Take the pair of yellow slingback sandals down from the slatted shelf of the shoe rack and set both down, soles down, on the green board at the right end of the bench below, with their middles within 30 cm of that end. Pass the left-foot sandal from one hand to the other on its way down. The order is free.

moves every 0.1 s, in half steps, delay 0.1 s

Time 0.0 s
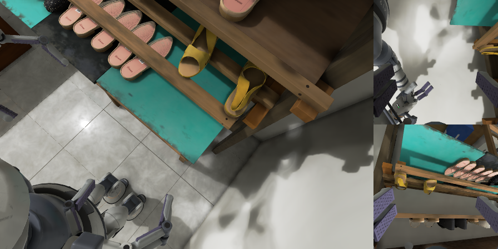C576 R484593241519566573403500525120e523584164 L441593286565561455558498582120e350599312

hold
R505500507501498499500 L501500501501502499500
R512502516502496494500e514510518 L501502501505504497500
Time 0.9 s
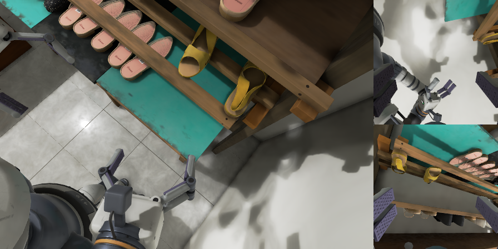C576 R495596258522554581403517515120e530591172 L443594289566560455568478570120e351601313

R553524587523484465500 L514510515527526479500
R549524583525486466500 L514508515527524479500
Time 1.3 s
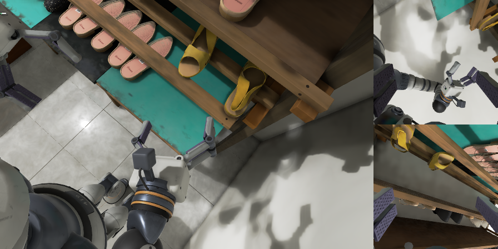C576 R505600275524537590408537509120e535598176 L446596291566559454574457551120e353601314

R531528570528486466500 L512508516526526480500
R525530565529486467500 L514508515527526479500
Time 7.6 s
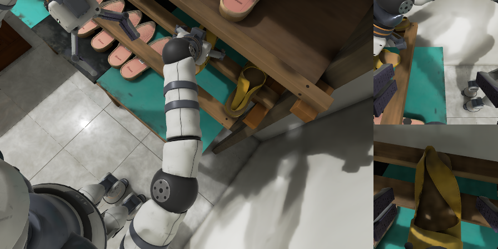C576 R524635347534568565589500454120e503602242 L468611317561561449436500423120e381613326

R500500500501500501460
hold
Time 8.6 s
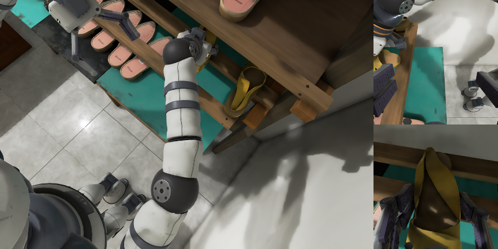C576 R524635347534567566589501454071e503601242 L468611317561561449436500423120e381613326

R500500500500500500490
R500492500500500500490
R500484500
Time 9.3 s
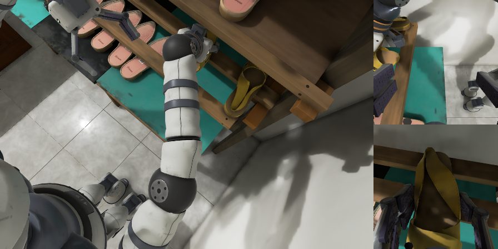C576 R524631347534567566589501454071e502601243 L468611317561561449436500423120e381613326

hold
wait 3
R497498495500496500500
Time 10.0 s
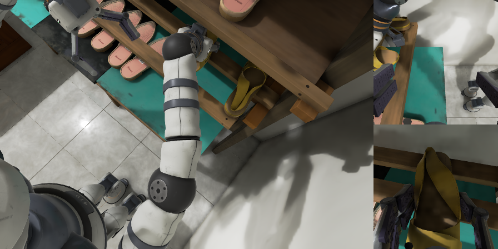C576 R523631347533567566589500455071e502600242 L468611317561561449436500423120e381613326

R478498470500474500500
R472498459500466500500
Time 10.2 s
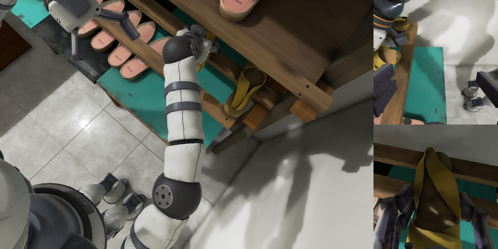C576 R522631346531567567591500458071e505598240 L468611317561561449436500423120e381613326

R467496452499462501500e563494444
R464496450497460500500e558500444
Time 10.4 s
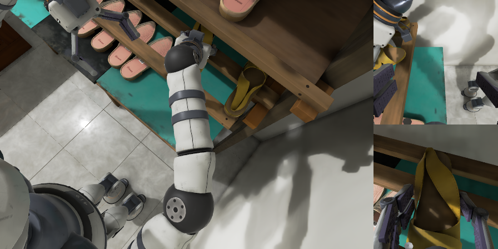C576 R520630342524567571595500468071e511596234 L468611317561561449436500423120e381613326

R465496453497458500500
R463496451499458501500
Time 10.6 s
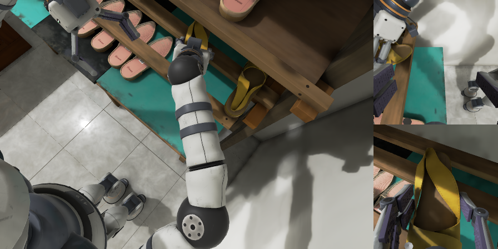C576 R515630336512567573599499484071e519596226 L468611317561561449436500423120e381613326

R463496451499458501500
R464496450500458500500
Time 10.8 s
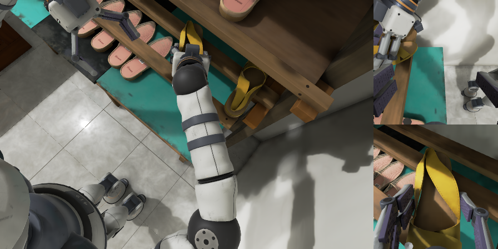C576 R512630331502567574600500498071e523597221 L468611317561561449436500423120e381613326

R464496450500458500500
R463496448499458501500
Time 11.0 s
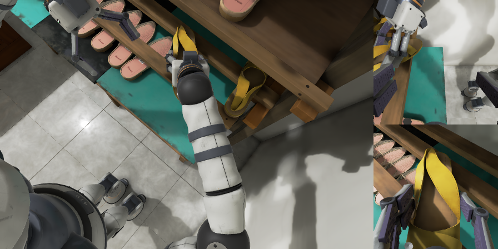C576 R509629328495567574600499508071e525597219 L468611317561561449436500423120e381613326

R464494450499460501500e528526471
R463496451499460501500e526530477
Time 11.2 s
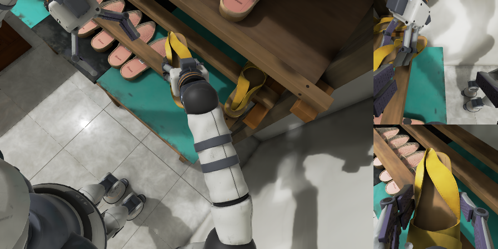C576 R506629323485567572598499522071e528599215 L468611317561561449436500423120e381613326

R464496450500458500500e523530480
R464496450500458500500e519528482
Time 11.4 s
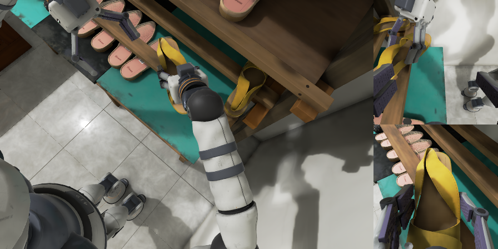C576 R502628318475567570594500534071e530602213 L468611317561561449436500423120e381613326

R464494450500458500500
R463496448499458501500 L503510497
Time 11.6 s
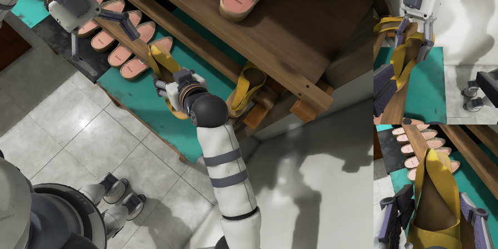C576 R499628313466567566589499547071e532604211 L468611317561561449436500423120e381613326

R464498450499458501500 L507522495500502500500
R468498455499462501500 L509534492
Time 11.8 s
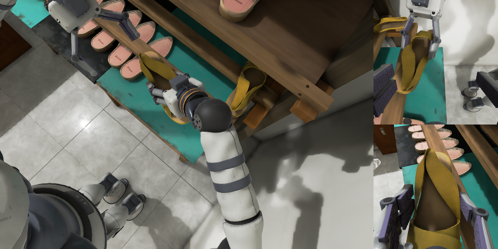C576 R496628308458568560581499558071e534606209 L468611317561561449436500423120e380613326

R472498462499468501500 L511538491
R478496470500476500500 L511538491
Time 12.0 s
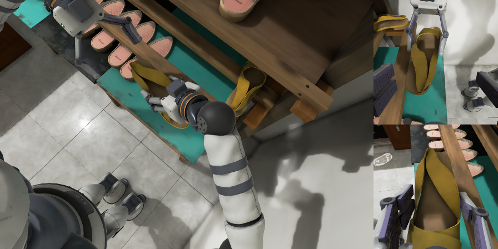C576 R493627303450568554573499568071e534608209 L469614316561561449435500424120e380615326

R486498480500484500500 L509528492
L505516497
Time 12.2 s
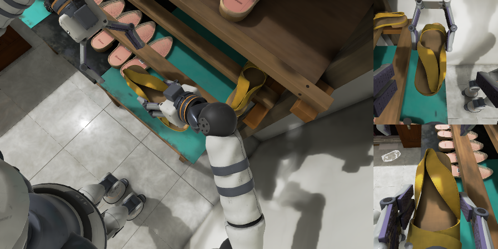C576 R490627300446568550567500574071e535608208 L470618315560561449435500424120e380617326

R497500497 L501508499500502500500
R499500499500498500500
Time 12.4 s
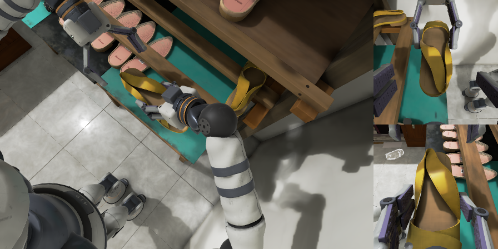C576 R490627299444568548565499576071e535609208 L471620315560561449435500424120e379617326

hold
hold
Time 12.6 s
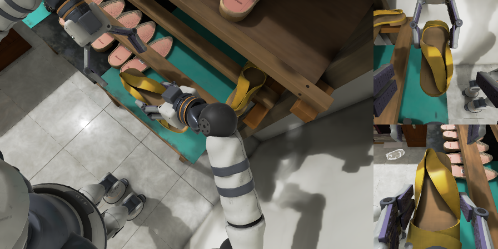C576 R489627299444568548565500576071e535609208 L471620315560561448435500424120e379617326

hold
L507504493
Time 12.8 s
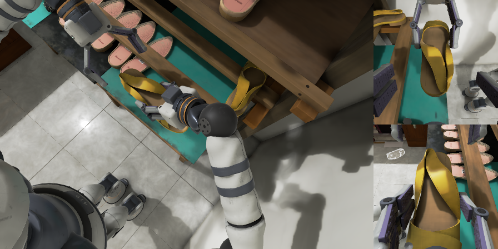C576 R489627299444568548564499577071e535609208 L471620315560561448435500424120e380617326

L516510485
L528522474500498500500
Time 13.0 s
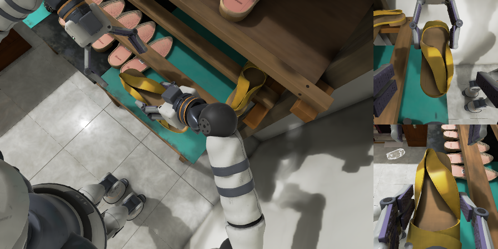C576 R489627299444568547564499577071e535609208 L471621314560561448435500424120e380617326

L536528468
L538532467
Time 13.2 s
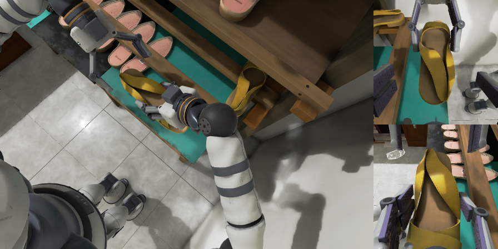C576 R489627299444568547564499577071e535609208 L474623311560561449435500424120e381618327

L535528470
L526520480499498499500
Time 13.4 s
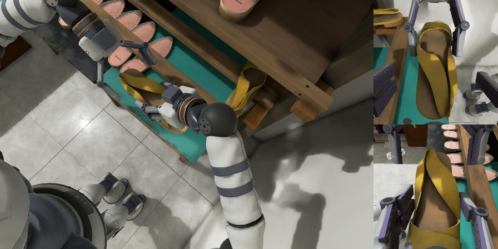C576 R489627299444568547564499577071e535609208 L478626308560561449435500424120e382618327

R500498500 L516512488
L508504494
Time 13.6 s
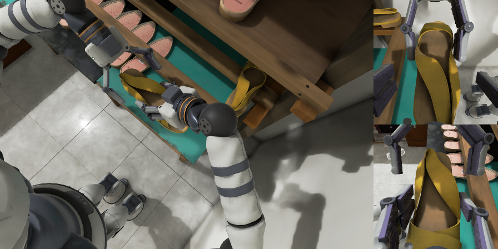C576 R489627299444568547564499577071e535609208 L480628306561561449436500423120e384619327

L503502497500500500500
hold
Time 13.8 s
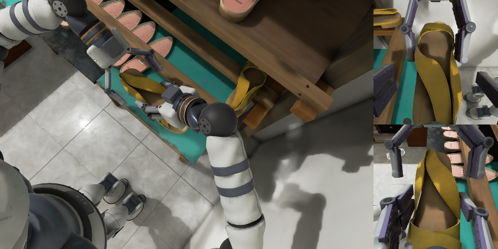C576 R489627299444568547564499577071e535609208 L481628306561561449436500423120e384619327

L500500500500500500460
L500500500500500500460
L500498500500500500460
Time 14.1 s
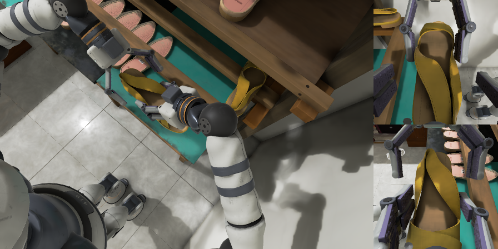C576 R489627299444568548564499577071e535609208 L481628306561561449436500423120e384619327

hold
L499500499500500500460
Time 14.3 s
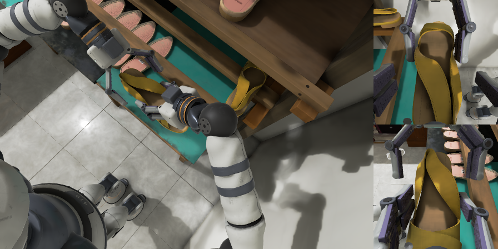C576 R489627299444568548564499577071e535609208 L481628306561561449436500423103e384619327

L499500499500500500460
L500500500500500500460
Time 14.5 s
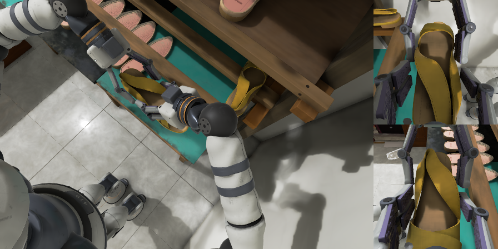C576 R489627299444568548564499577071e535609208 L481628306561561449436500423080e384619327

L500500500500500500460
L500500500500500500460
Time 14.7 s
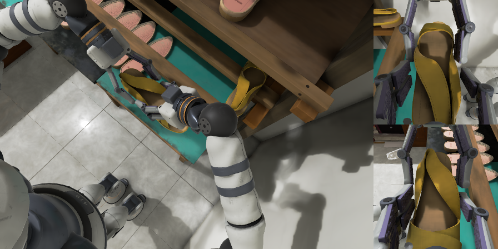C576 R489627299444568548564499577071e535609208 L481628306561561449436500423076e384619327

L500500500500500500460
L501500501500500500490
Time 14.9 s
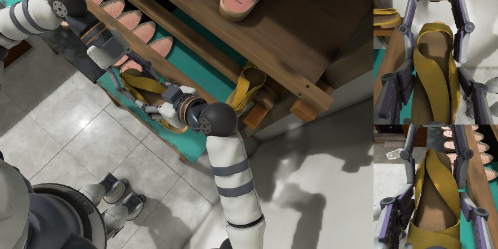C576 R490627299444568547564500577071e535609209 L481628306561561449436500424069e384619327

L501500501499500501490
R500500500 L501500501499498501490
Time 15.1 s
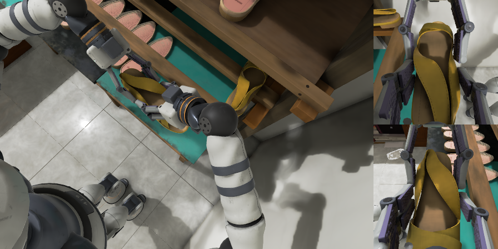C576 R489627299444568547564500577071e535609209 L481628306561561449435500424069e384619327

hold
hold
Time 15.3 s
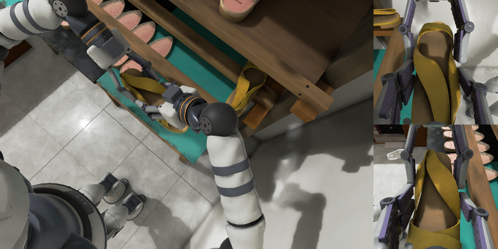C576 R490627299444568547564500577071e535609209 L481628306561561449435500424069e384619327

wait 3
R500500500500500500539
hold
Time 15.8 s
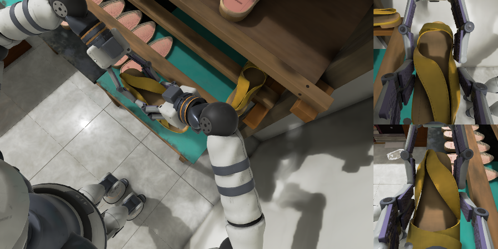C576 R490627299443568547564500577071e535609209 L481628306561561449435500424069e384619327

hold
hold
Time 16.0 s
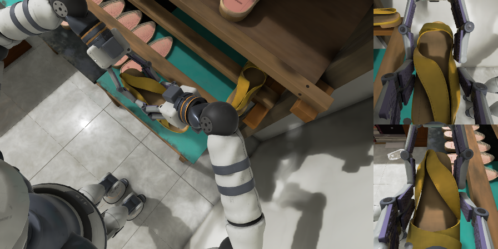C576 R490627299443568547564501577071e535609209 L481628306561561449436500424069e384619327

hold
hold
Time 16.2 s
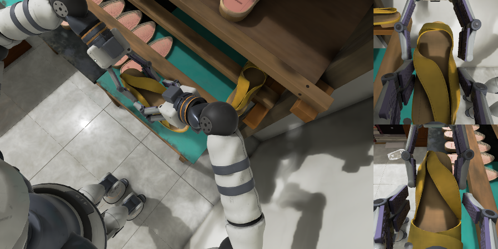C576 R489627299443568547564500577097e535609209 L481628306561561449436499423069e384619327

R500500500
hold
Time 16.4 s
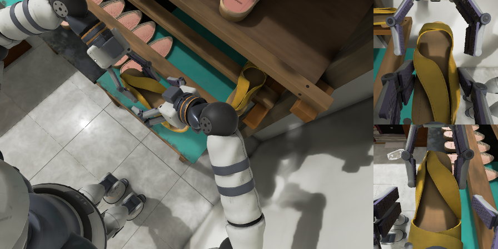C576 R489627299443568547564500577110e535609209 L481628306561561449436499423069e384619327

R503496497
R511488491
R522476482501502499500 L499506499500498500500
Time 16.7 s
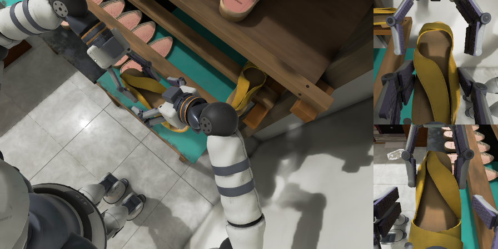C576 R490627299443568547564500577110e535609209 L481628306561561449436499423069e384619327

R534464474500504500500 L498516496500494500500e487514502
R541462469500508500510 L494536492500486500500
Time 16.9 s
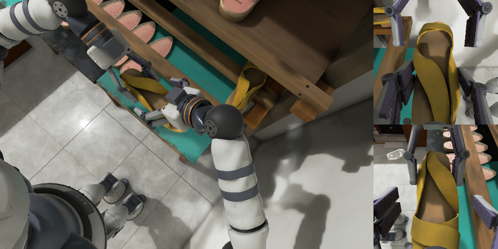C576 R492624297444568548565499576110e535608207 L481629306561561450437499423069e384619327

R546464469500514500500 L492558488500478500500
R545476476499524499500e507492458 L491576486500470500500
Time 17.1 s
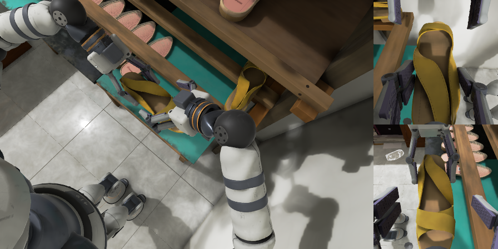C576 R498620293446568550568500573110e536606202 L480635305565561455443500418069e379622327

R542490483499532499500e507496458 L489588485500464500500
R539500489499536501500 L491590489500460500500
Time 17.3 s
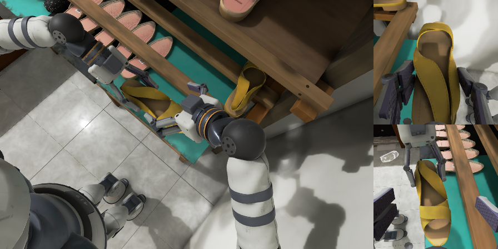C576 R501618291450568554573500568120e537606200 L480641303569561461450500413069e377623327

R539506492499538501500 L494586495500458500500e461518495
R539506492499540499500 L499572499500458500500e476514497
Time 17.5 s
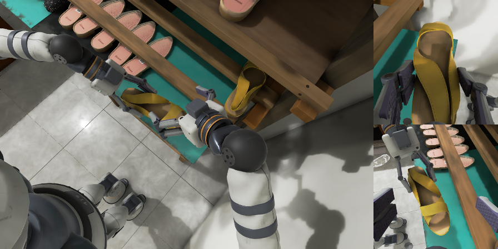C576 R505618291457568560581500558120e537606196 L479649303574561471463500407069e371624326

R538508493499540499500 L500560503500458500500e494512498
R538506493499540499500 L505546507500458500500e504510501
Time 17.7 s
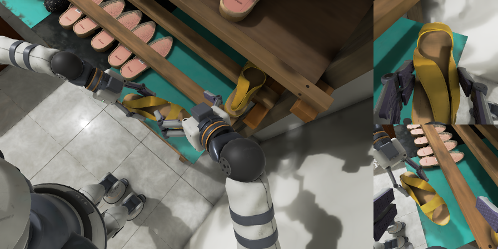C576 R509619290468568566590500543120e538605190 L479658303578561485480500402069e369627326

R536508492497540500500 L508540509499458501500
R539508492499540499500 L509534511499458501500
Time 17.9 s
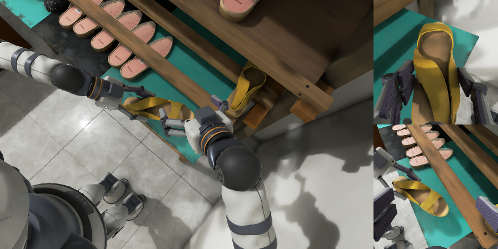C576 R512620289475569568594501534120e538604188 L480661303579561493491500400069e369627326

R539504492500540500500 L509524511500458500500
R538508491500540500500 L508520512501458499500
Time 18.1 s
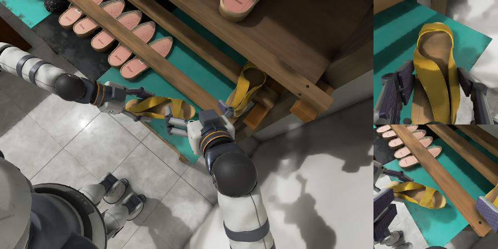C576 R517621288487569571598501518120e537602184 L481664305578562506508500400069e373629327

R538508491499540499500 L509518514501458499500
R538508491499542499500 L509516514500458500500
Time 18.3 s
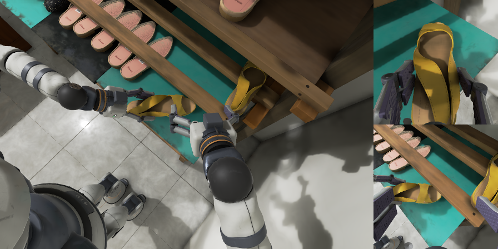C576 R520621288494569572600501508120e537602183 L481666306578561515519500402069e375630327

R539506492497542500500 L509514514500458500500e561522501
R538508491497540500500 L508512512500458500500
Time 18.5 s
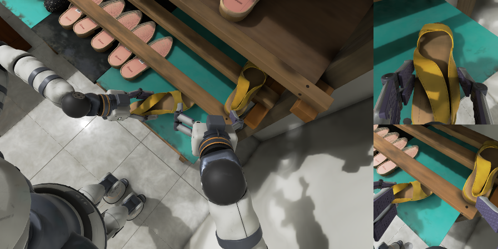C576 R523622287504569572600501494120e536600182 L482667307575561526533500405069e380632327

R538506491499540499500 L506512511500458500500
R538508491499540499500e495488506 L506512511501458501500
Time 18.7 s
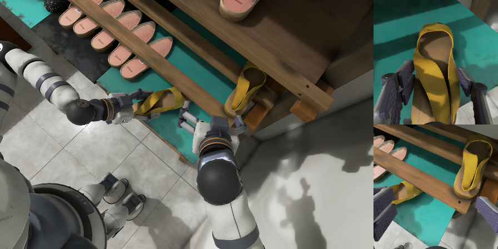C576 R527623286513570570598501480120e535598182 L483668308571561536545499411069e386634327

R538506491499540499500e495490512 L506510511501456501500
R536508492499538499500 L505512510501460501500
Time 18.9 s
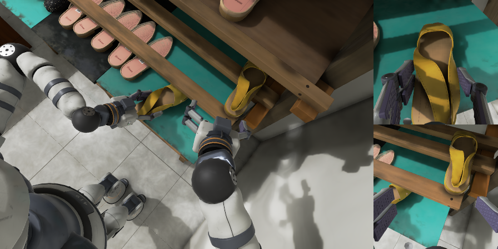C576 R532623285525570567593501464120e535597183 L484670309563561548561500420069e396636326

R534508492499534499500 L503516508500464500500
R525504493499528499500 L503518505500470500500e550500486
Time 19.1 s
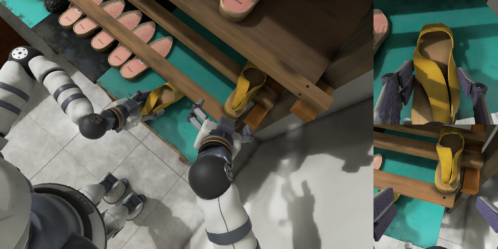C576 R534624285531570564590500456120e534596183 L484671310558561554568500427069e400637326

R515504495500520500500 L502520504501478501500e538494488
R510502498500512500500 L500520503501488501500e522490493
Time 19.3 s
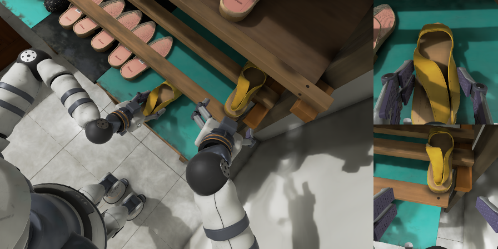C576 R537625284537570561585500448120e534595185 L484673311553561559575500434069e405637324

L499516501e510490498
L500510500e503492500
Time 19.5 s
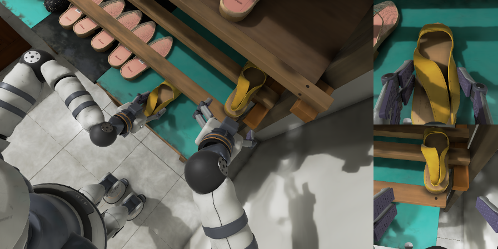C576 R538625284539570560584500445120e533594185 L484675311550561561577500436069e407636323

Le500494500
hold
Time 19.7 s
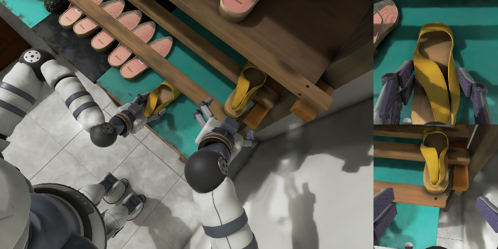C576 R537625284539570560583500445120e533594185 L484675311550561561577500436069e408635323

hold
hold
